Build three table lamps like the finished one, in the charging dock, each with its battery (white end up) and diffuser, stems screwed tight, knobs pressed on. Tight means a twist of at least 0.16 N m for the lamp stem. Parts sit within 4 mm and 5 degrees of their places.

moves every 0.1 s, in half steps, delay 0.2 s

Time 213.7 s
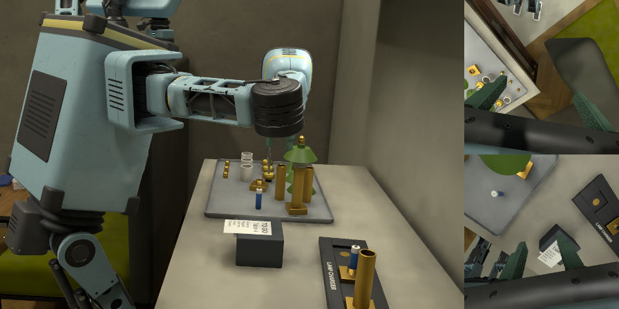C516 R534576547500600500583500445049e527535471 L440540666500600500436500577110e363475671

R488498565500462500500
R489498566500462500500
R489500566500462500500
R489500566502462501500
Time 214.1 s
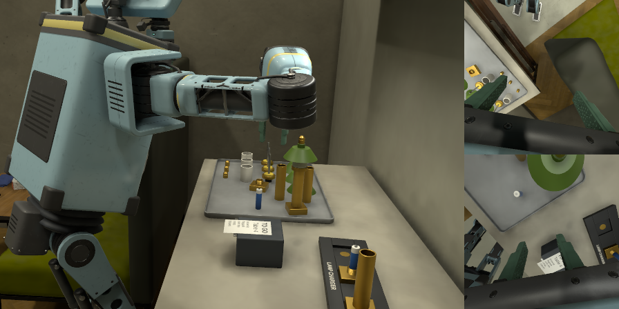C516 R532575561500600500596500471049e535533485 L440540666500600500436500577110e363475671

R489500566502462501500
R490500564501462498500e519492564
R495500564501462498500
R501500564500462500500
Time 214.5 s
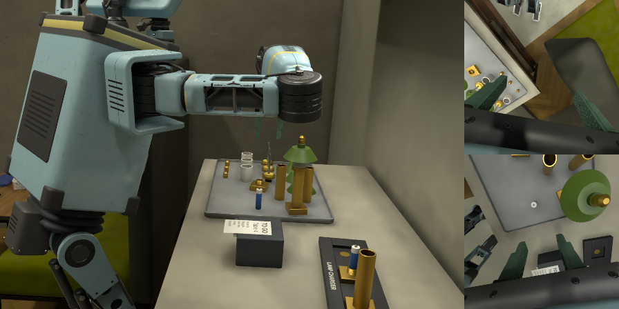C516 R529575575500600500600500500049e540532500 L440540666500600500436500577110e363475671

R510504569502464501500
R521508574502468501500
R540512576500474500500
R556516574501480498500
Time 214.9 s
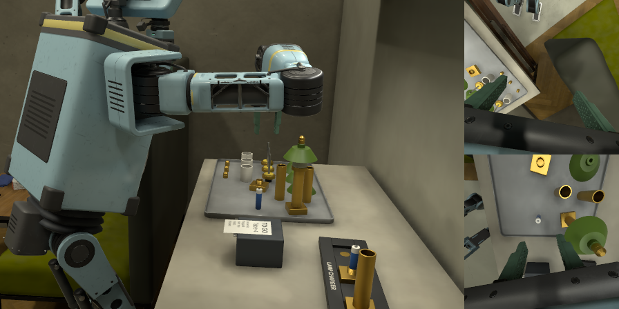C516 R531576590499600500597501526049e542533515 L440540666500600500436500577110e363475671

R559530563501486498500
R555542548500488500500
R537550526
R517554510503498499500e502518505
